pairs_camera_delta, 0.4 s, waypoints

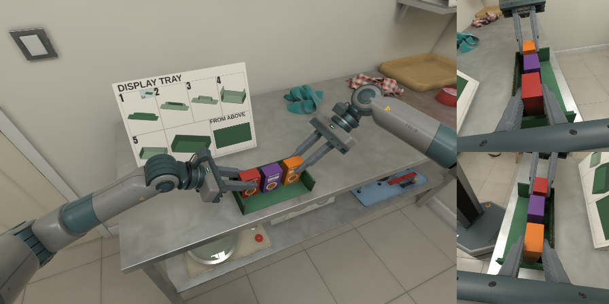R 204 40 683, -64 68 36, -35 -67 65, 33. L 59 83 651, 81 13 57, 35 67 -65, 33. Base. Head 0 46. Camera 1452, 0 -69 -72

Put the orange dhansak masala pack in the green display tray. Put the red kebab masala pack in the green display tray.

R: position x=+2 y=-5 z=-4 grip=+19 | L: position x=-3 y=-3 z=-5 grip=+19 | base forward=+0 left=+0 turn_left=+0.0
